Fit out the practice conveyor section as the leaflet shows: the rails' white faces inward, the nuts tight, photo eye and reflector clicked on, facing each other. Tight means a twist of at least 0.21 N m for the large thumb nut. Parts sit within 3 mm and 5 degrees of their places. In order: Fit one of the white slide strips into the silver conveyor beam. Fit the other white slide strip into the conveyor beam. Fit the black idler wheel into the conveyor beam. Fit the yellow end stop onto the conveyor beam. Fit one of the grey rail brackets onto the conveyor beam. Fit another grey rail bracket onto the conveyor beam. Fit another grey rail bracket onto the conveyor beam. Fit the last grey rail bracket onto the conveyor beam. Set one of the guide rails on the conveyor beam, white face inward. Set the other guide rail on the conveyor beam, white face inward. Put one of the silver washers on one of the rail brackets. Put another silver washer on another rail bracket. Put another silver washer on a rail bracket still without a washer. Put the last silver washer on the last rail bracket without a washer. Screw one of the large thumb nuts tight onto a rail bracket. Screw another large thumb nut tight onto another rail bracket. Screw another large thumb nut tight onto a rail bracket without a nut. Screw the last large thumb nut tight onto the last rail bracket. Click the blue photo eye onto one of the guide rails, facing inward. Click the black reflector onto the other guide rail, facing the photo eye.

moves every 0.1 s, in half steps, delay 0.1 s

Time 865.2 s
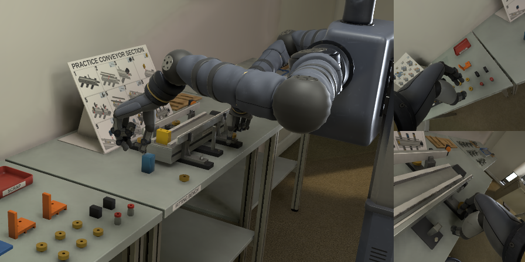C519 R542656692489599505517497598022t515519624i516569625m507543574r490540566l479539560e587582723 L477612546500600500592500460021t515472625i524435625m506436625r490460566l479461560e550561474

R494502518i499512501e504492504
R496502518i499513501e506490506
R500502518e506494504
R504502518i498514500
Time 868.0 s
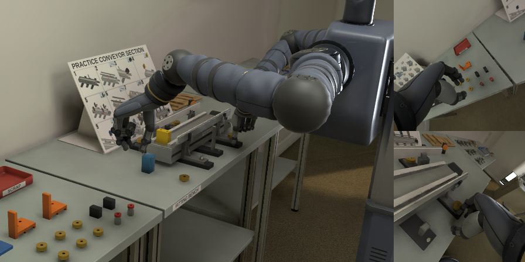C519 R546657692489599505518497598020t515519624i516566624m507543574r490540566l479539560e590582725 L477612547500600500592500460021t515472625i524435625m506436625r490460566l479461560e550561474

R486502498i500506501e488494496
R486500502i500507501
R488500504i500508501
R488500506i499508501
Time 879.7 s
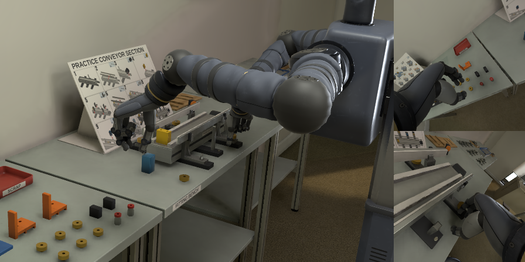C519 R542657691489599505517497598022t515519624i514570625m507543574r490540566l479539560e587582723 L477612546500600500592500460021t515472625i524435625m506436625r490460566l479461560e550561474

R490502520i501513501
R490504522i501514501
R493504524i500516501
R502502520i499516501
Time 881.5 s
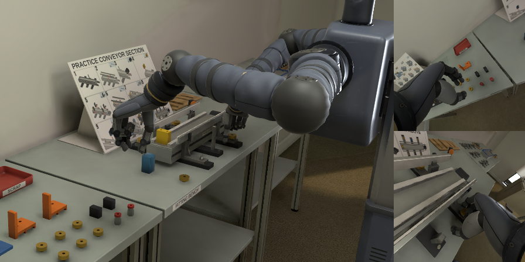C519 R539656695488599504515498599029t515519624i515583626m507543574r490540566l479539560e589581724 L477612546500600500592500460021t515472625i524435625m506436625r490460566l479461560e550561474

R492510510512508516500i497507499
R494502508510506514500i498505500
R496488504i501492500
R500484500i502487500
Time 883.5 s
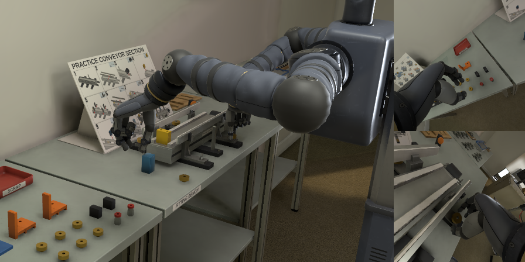C519 R545657702500600500526500597024t515519624i515575625m507543574r490540566l479539560e593580727 L477612547500600500592500460021t515472625i524435625m506436625r490460566l479461560e550561474

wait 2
Rt500503500i500496500
R500500500i500495500
Rt500504500i500495500
Rt500504500i500495500
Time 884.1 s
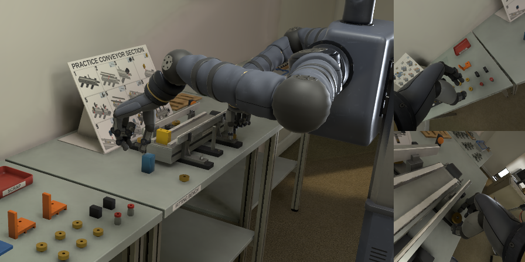C519 R545657702500600500526500597021t515521624i515572625m507543574r490540566l479539560e593580727 L477612547500600500592500460021t515472625i524435625m506436625r490460566l479461560e550561474

Rt500504500i500495500
Rt500504500i500495500
Rt500504500i500499500
Rt500504500
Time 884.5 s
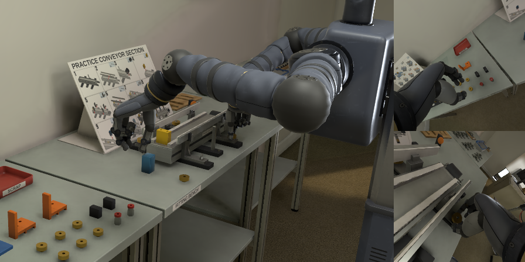C519 R545657702500600500526500597015t515526624i515568626m507543574r490540566l479539560e593580727 L477612547500600500592500460021t515472625i524435625m506436625r490460566l479461560e550561474

Rt500501500
Rt500505499i501491498r500500499l500500499
Rt501511497i502484496m500500497r500500497l500500497
Rt502516495i503480494l501500497
Rm500500497r500500497
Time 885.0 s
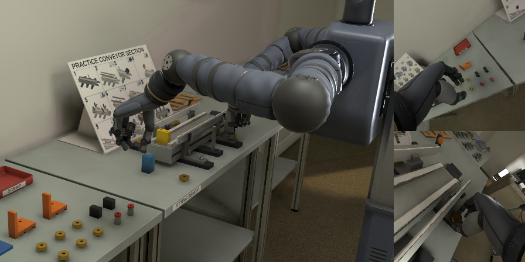C519 R545657702500600500526500597011t515528624i515566625m507543572r490540564l479539558e593580727 L477612547500600500592500460021t515472625i524435625m506436625r490460566l479461560e550561474

Rt502516495m500500497r500500497l501501497 L500500498
Rm500500497
Rm500500497r500500497l500500498
Rm500500497r500500497l500500498
hold
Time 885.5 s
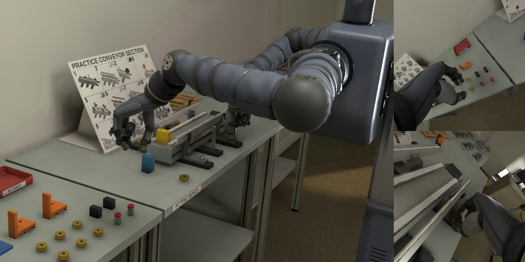C519 R545657702500600500526500597011t515529624i516566625m507543568r490540561l479540555e593580727 L477612547500600500592500460021t515472625i524435625m506436625r490460566l479461560e550561474

Rm500500497r500501497l500501498
hold
hold
Rm500501498r499501499l500501499
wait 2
Rr500502499l500501499
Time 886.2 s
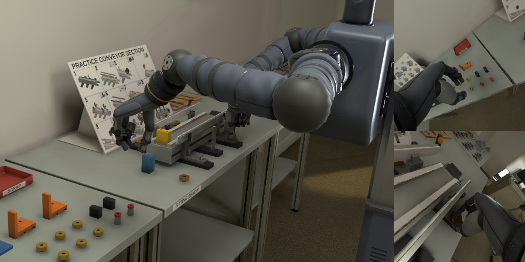C519 R545657702500600500526500597011t515529624i516566625m507544563r490542556l478541551e593580727 L477612547500600500592500460021t515472625i524435625m506436625r490460566l479461560e550561474

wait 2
Rt501509497i501491497m500500501r500499501l500499501
Rt500496500i500504500m500500502r500498503l500499502
Rt498495500i502505500m500500503l501499503
Rt493497500i507502500m500500503r500499503
Rt487502500i513498500l501500502
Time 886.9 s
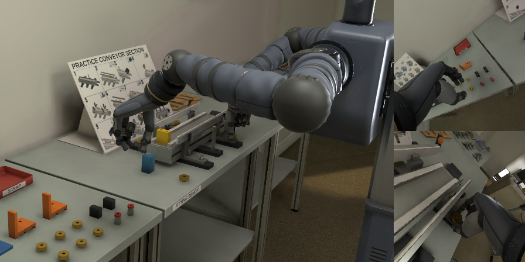C519 R545657702500600500526500597017t514525624i517570625m507544565r490541559l478541553e593580727 L477612547500600500592500460021t515472625i524435625m506436625r490460566l479461560e550561474

R500500500t485507500i514493500m500500502r500500502
Rt490509500i510492500l500500501
Rt499511500i501490499m500500502
Rt509515499i493485497r500500501l500500501
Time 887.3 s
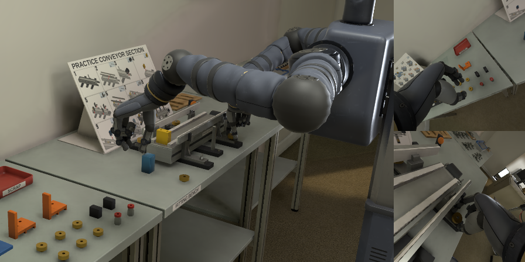C519 R544657702500600500526500597009t499530624i531564626m507544567r490541561l479541555e593580727 L477612547500600500592500460021t515472625i524435625m506436625r490460566l479461560e550561474

Rt514516497i491483494
Rt515510499i493487496
Rt515510498i493487495r500500501
Rt515511497i492487494
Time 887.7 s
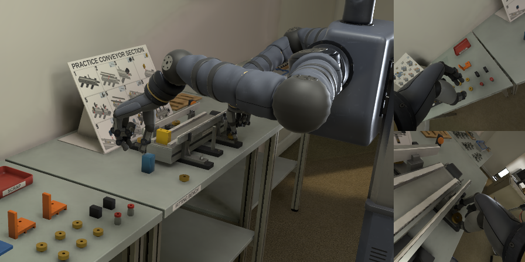C519 R544657702500600500526500597001t501536624i529560626m507544569r490541561l478541555e593580727 L477612547500600500592500460021t515472625i524435625m506436625r490460566l479461560e550561474

Rt515512496i492486494m500500501 L500500502
Rt516513496i492486494l500499501 L500500500
Rt517514495i493485494
Rt518515495i494485494
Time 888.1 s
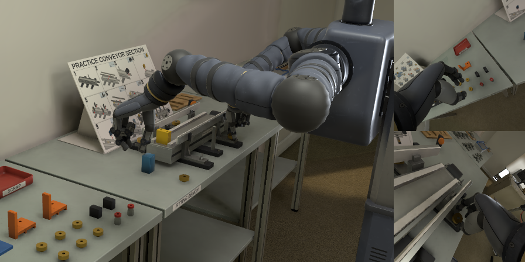C519 R544657702500600500525500597005t502533623i524562626m507544569r490541562l478540556e593580727 L477612547500600500592500460021t515472625i524435625m506436625r490460566l479461560e550561474

Ri495484494
Rt517517495
Rt512497501i495502500
Rt512495501i497505500
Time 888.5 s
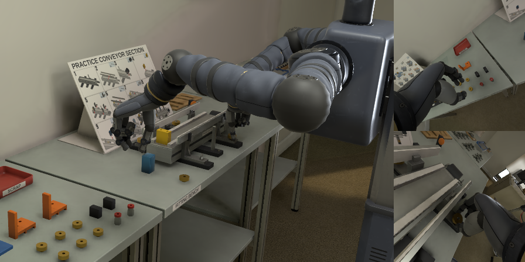C519 R544657703500600500525500597010t505530623i517565626m507544570r490541562l478540556e593580727 L477612547500600500592500460021t515472625i524435625m506436625r490460566l479461560e550561474

Rt510495500i497505499
Rt500498499i504502499
Rt489501500i511499500
Rt484505500i516494500
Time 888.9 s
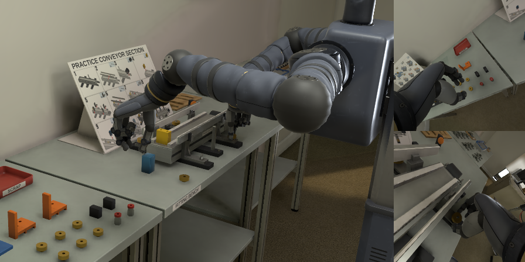C519 R545657702500600500526500597018t514525624i517570625m507544570r490541562l478540556e593580727 L477612547500600500592500460021t515472625i524435625m506436625r490460566l479461560e550561474

Rt485508500i514492500
Rt494510500i505491499
Rt505514499i496487497
Rt513517498i491483495
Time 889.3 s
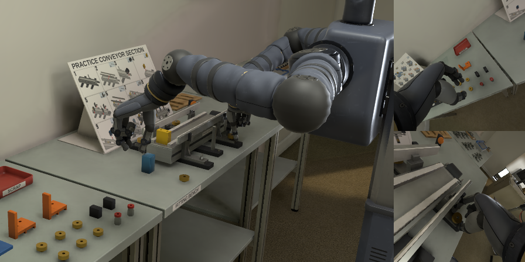C519 R545657702500600500526500597007t498532624i532563625m507544570r490541562l478540556e593580727 L477612547500600500592500460021t515472625i524435625m506436625r490460566l479461560e550561474

Rt516511499i492485496
Rt515511498
Rt515511497i492486494
Rt515512496
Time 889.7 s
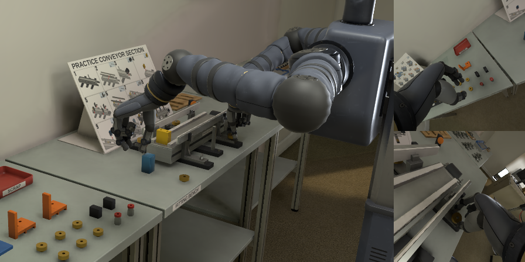C519 R545657702500600500526500597004t503534624i529561626m507544570r490541562l478540556e593580727 L477612547500600500592500460021t515472625i524435625m506436625r490460566l479461560e550561474

Rt515513495i491485493 L500500500
Rt516515495
Rt516516495i493484494
Rt516517495
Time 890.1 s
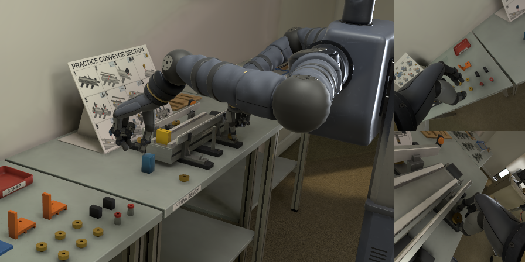C519 R544657702500600500525500597007t504532623i522564626m507544570r490541562l478540556e593580727 L477612547500600500592500460021t515472625i524435625m506436625r490460566l479461560e550561474

Rt516517494
Rt512516495i499483494
Rt512509498i498490497
Rt512498500i497501499
Rt513494501i497506500
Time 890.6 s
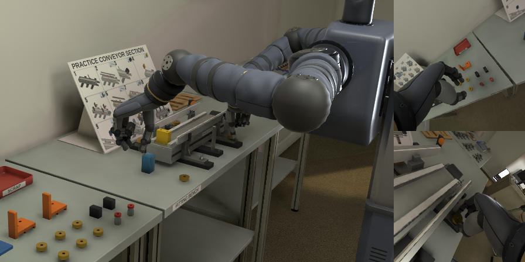C519 R544657703500600500525500597010t505530623i517566626m507544570r490541562l478540556e593580727 L477612547500600500592500460021t515472625i524435625m506436625r490460566l479461560e550561474

Rt510495501
Rt503497500
hold
Rt499500500i501500500
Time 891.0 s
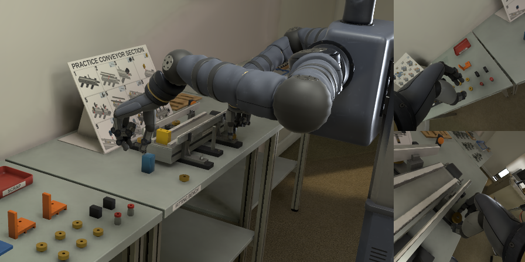C519 R545657702500600500526500597019t516524624i515571626m507544570r490541562l478540556e593580727 L477612547500600500592500460021t515472625i524435625m506436625r490460566l479461560e550561474

Ri500499500
Rt499500501m500500502r500500502l500500501
Rm499500502r500499503l500500502
Rt499498500i500501499m499500502r500499503
Rt499496500i500503500m500500502r500500502
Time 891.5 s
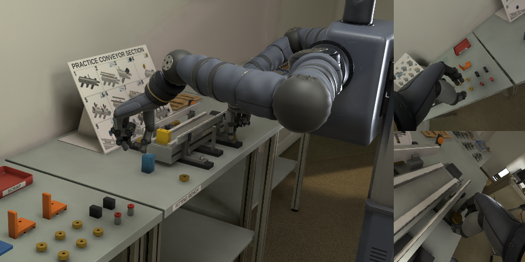C519 R545657702500600500526500597019t515524625i515570626m506544571r490540565l478540558e593580727 L477612547500600500592500460021t515472625i524435625m506436625r490460566l479461560e550561474

Rt500496500m500500502r500500501l501500501
hold
Ri500501500m500500501
Rm500499501l500499501
hold
R500484500
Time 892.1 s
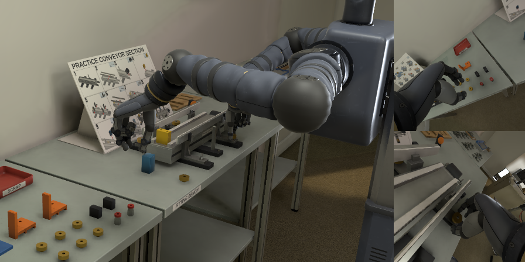C519 R544657702500600500526500597024t515520625i515574626m506544574r490540566l479539559e593580727 L477612547500600500592500460021t515472625i524435625m506436625r490460566l479461560e550561474

R500462500i500501500
R498450480500490500500t500498500i500502500
R497448450500476500500
R496462426500460500500e466482485
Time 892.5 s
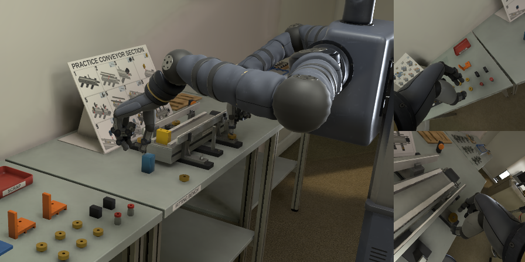C519 R544651700500600500523500597025t515519625i515575626m506543574r490540566l478539560e593577727 L477612547500600500592500460021t515472625i524435625m506436625r490460566l479461560e550561474

R494482414500448500500e456486479
R492496412500440500500
R494500418500438500500
R494502424500438500500
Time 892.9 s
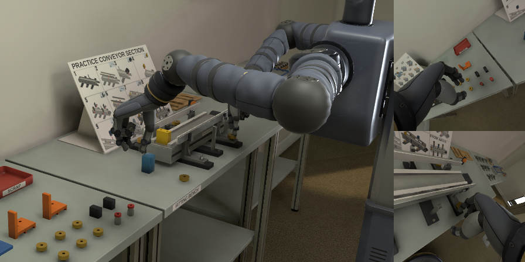C519 R543645681500600500481500598027t515518625i515576626m506543574r490540566l478539560e585575723 L477612546500600500592500460021t515472625i524435625m506436625r490460566l479461560e550561474

R492504428500438500500e466490479
R485504432498438500500e470486479
R481502434498438500500e476488483
R477502435500438500500e476488483
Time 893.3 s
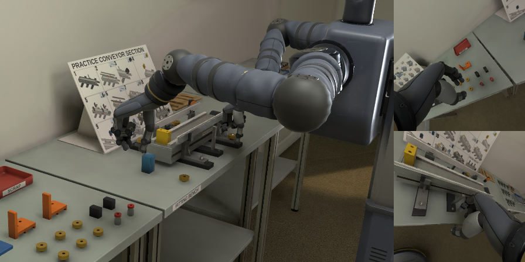C519 R540646665500600500438500579027t515518625i515576626m506543574r490540566l478539560e578573719 L477612547500600500592500460021t515472625i524435625m506436625r490460566l479461560e550561474

R473502439500438500500e480482488
R469504441498436500500e484478488
R465504443498436500500e488478492
R461502447498438502500e488480490
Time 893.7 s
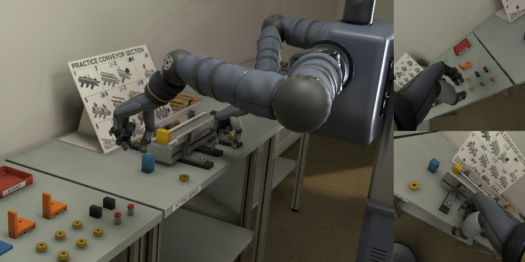C519 R534647652501600501409500541027t515518625i515576626m506543574r490540566l478539560e573569715 L477612547500600500592500460021t515472625i524435625m506436625r490460566l479461560e550561474

R455502447498438502500e488478490
R449502449498438500500e484476484
R443502449498438500500e480474480
R437506447498438500500
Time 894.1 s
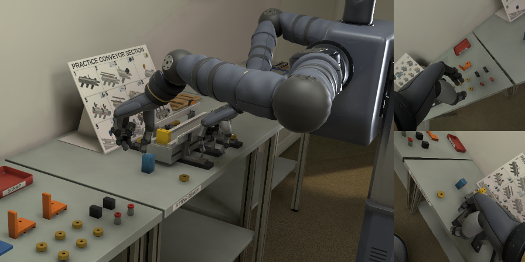C519 R526648641500600501400500501027t515518625i515576626m506543574r490540566l478539560e569564712 L477612547500600500592500460021t515472625i524435625m506436625r490460566l479461560e550561474

R435510443498440500500
R435514447498450502500e463494457
R441520453498460502500e469520463
R461528467498474500500e480544478
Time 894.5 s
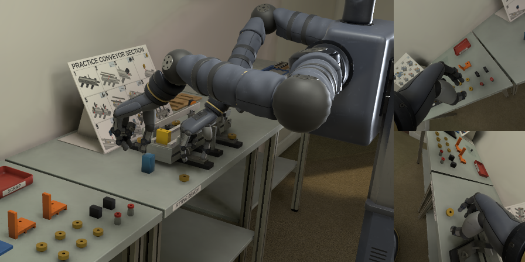C519 R511650628500600501411500455027t515518625i515576626m506543574r490540566l478539560e562560704 L477612546500600500592500460021t515472625i524435625m506436625r490460566l479461560e550561474

R480534484498488500500e494552494
R492524496e502542502
R498512500e502522502
Re502508502
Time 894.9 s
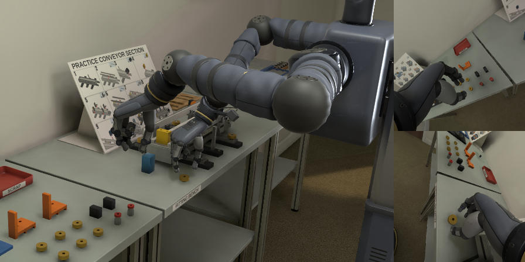C519 R507656625500600500415500447027t515518625i515576626m506543574r490540566l478539560e559569701 L477612547500600500592500460021t515472625i524435625m506436625r490460566l479461560e550561474

R500500500500500500500
R500498500
hold
R500510500e504518504
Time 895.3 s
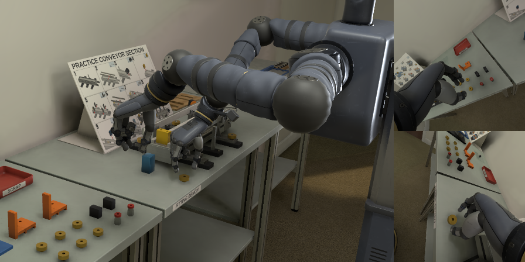C519 R506656625500600500415500447027t515518625i515576626m506543574r490540566l478539560e560570701 L477612547500600500592500460021t515472625i524435625m506436625r490460566l479461560e550561474

R498522500498498500500e508538506
R498528502e506540502
R498526502
R500518500
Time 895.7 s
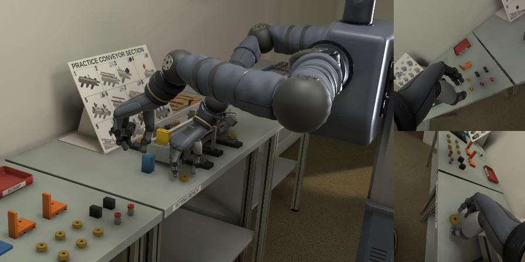C519 R506661625500600499416500446027t515518625i515576626m506543574r490540566l478539560e561575702 L477612547500600500592500460021t515472625i524435625m506436625r490460566l479461560e550561474

R500508500t500503500i500497500
R500504500t500506500i500494500
R502506500i500494500
Rt500505500i500494500
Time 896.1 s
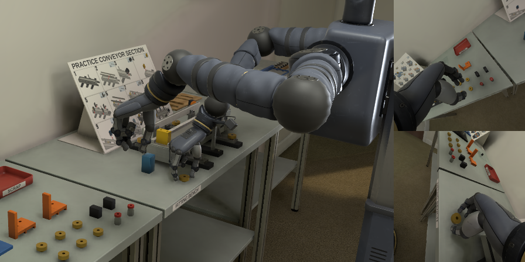C519 R506663625500600499416500446021t515522625i515572626m506543574r490540566l478539560e561578701 L477612547500600500592500460021t515472625i524435625m506436625r490460566l479461560e550561474

Rt500505500i500494500
Ri500494500
R500500500t500505500i500498500
Rt500504499i500495499
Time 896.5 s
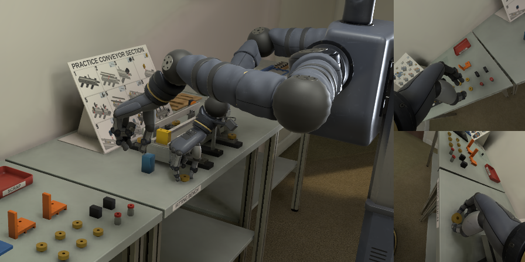C519 R506663624500600499416500446015t515525625i515567626m506543574r490540566l478539560e561578701 L477612547500600500592500460021t515472625i524435625m506436625r490460566l479461560e550561474

Rt500508498i501490497m500500498r500500498l501501498
Rt501511497i502486496m500500497r500500497
Ri502487496m500500497l501500497
Rt501513497i502487497m500500497r500500497l500500497
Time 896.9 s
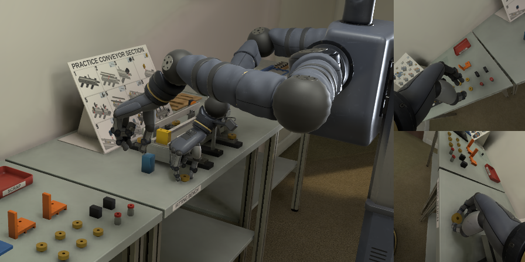C519 R506663625500600499416500446013t515526625i515565625m506543572r490540564l479540558e561578701 L477612547500600500592500460021t515472625i524435625m506436625r490460566l479461560e550561474

Rm500500497r500500497
Rm500500497r500500497l500500498
R500488500m500500497r500500497l501501498
R500470500
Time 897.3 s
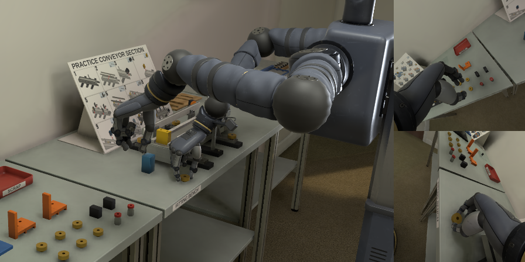C519 R506663624500600499416500446013t515526625i515565626m507543569r490540561l479540555e561578701 L477612547500600500592500460021t515472625i524435625m506436625r490460566l479461560e550561474

R504444508m500500497r500501497l500501498
R508422518
R515418536500508500500m500500497l500500498e525434535 Le500502500
R525430553500518500500e539448543
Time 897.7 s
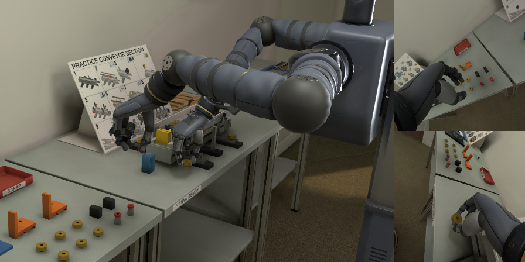C519 R507650627500600499415499447013t515526625i515565626m507543565r491541558l479541553e562570704 L477612547500600500592500460021t515472625i524435625m506436625r490460566l479461560e550561474

R525452553500536500500t500513497m500501498r499501499l500501499e539478541
R517474538500554498500e522508522
R511488524500564498500e500522502
R510494520502566500500m500501500r500501499e488520488
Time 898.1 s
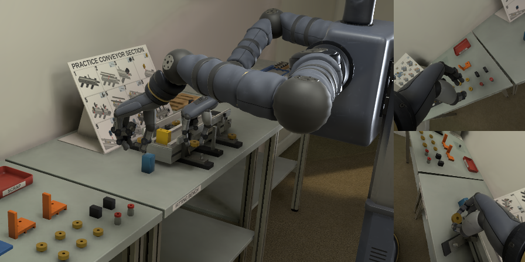C519 R512641637500600499403500476013t515526625i515565626m507544563r490542557l478542551e569565712 L477612547500600500592500460021t515472625i524435625m506436625r490460566l479461560e550561474

R508496518502568500500
R508498518502568500500
R508496516500568500500
R508498516500568500500e471518465
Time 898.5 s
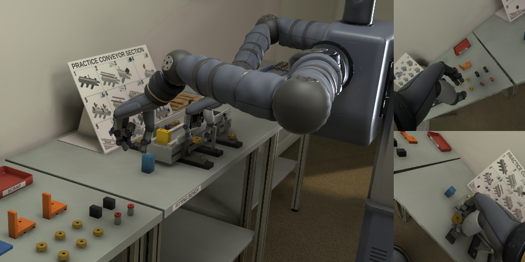C519 R514639641499600500403499525014t515526625i515565626m507545563r490542556l478542551e567569709 L477612547500600500592500460021t515472625i524435625m506436625r490460566l479461560e550561474

R508498516502566498500e471512465
R508498516502566498500e473520463
R508500514500568500500e477522467
R508502516500568500500
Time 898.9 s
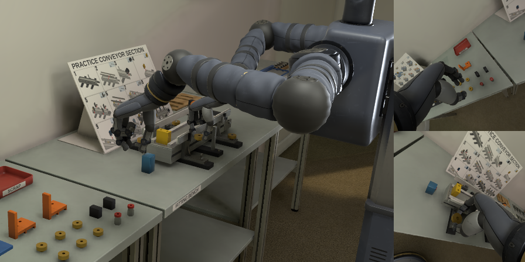C519 R515639645500600500427500569014t515526625i515565626m507545563r490542556l478542551e561573703 L477612547500600500592500460021t515472625i524435625m506436625r490460566l479461560e550561474

R508502518502568498500e479508470
R510504518502566498500e475480465
R510504520502566500500e477460469
R510508520500566500500e483468476
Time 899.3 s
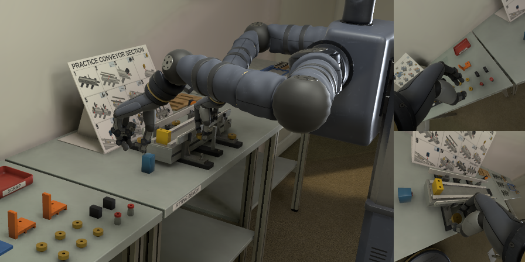C519 R517639649500600500470500595014t515526625i515565626m507545563r490542556l478542551e557574696 L477612547500600500592500460021t515472625i524435625m506436625r490460566l479461560e550561474

R510516522500560500500e488486482
R510528522500552498500e494508490
R508536516500536498500e498524494
R504540506500518500500e500528496
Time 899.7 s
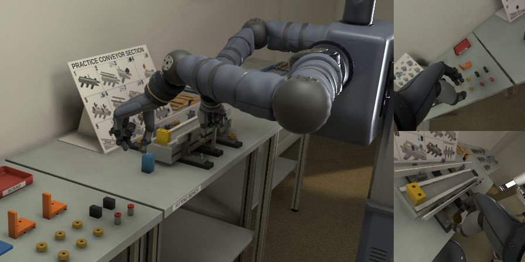C519 R519644654500600500512500599014t515527625i515565626m507545563r490542556l478542551e554571693 L477612547500600500592500460021t515472625i524435625m506436625r490460566l479461560e550561474

R502528502500506500500
R502512500
hold
hold
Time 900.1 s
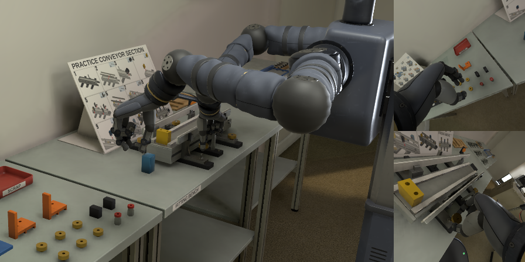C519 R520649654500600500517500599014t515526625i515565626m507545563r490542556l478542551e554575692 L477612547500600500592500460021t515472625i524435625m506436625r490460566l479461560e550561474

R498508500
R496516500500500502500
R496514500
R498510502
R500504502498500500500
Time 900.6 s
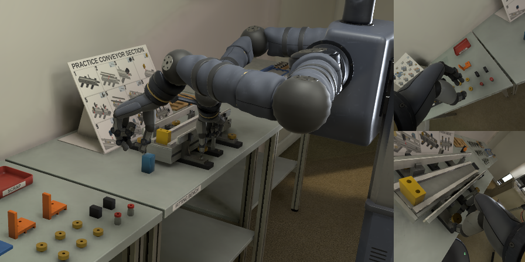C519 R519651654500600500517500599014t515526625i515565626m507545563r490542556l478542551e554576691 L477612547500600500592500460021t515472625i524435625m506436625r490460566l479461560e550561474

R500502500
hold
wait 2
R502500500
R502502502502500500500
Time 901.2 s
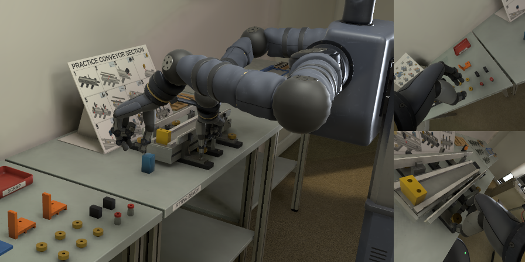C519 R519652654500600499517501599014t515526625i515565626m507545563r490542556l478542551e554577691 L477612547500600500592500460021t515472625i524435625m506436625r490460566l479461560e550561474

R502506502
R500510500
R500510500
R500510500
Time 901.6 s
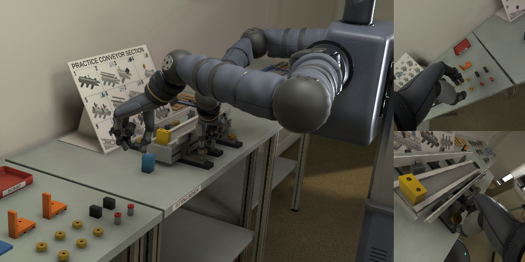C519 R519654654500600500517500599014t515526625i515565626m507545563r490542556l478542551e554578691 L477612547500600500592500460021t515472625i524435625m506436625r490460566l479461560e550561474

R500510500
R500510500
hold
hold
